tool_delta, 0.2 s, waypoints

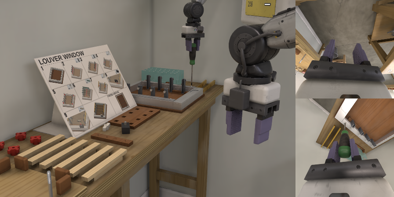R 211 220 1591, 1 100 0, -93 1 -37, 29. L 198 253 626, 0 100 -1, 66 0 -75, 52. Base. Camera 453, 0 28 96, 100 0 0

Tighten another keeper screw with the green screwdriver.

R500500500500499447472 L500500501 B500500500
